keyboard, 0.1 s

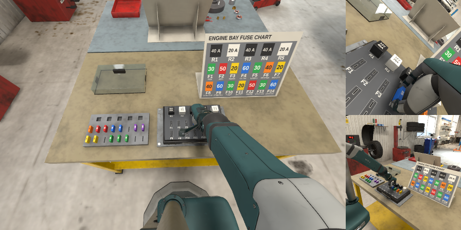R 95 546 259, 0 100 0, -3 0 100, 15, tips 15 26 124, 15 67 126, 6 45 62. Base. Head 88 62. Camera 612, 0 88 47, 100 0 0

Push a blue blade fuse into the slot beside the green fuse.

> r10 s1 z5
